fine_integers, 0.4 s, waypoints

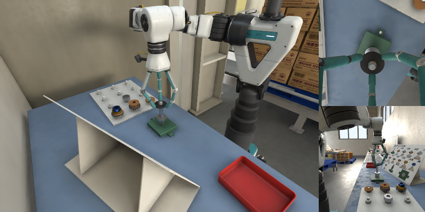R 508 -171 122, 0 0 -100, -97 26 0, 43, tips 0 -27 198, 25 15 199, -24 15 199. Base. Camera 886 230 490, -56 -60 -57, -71 71 -6
50778,-17148,12189,-19132,24864,-32,4310,0,-2700,19828,2472,1459,19871,-2408,1458,19875,0,0,0

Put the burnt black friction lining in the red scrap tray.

50852,-13986,17801,-19167,24882,-29,2826,0,-1224,19427,464,257,19212,-421,239,19212,7,11,2
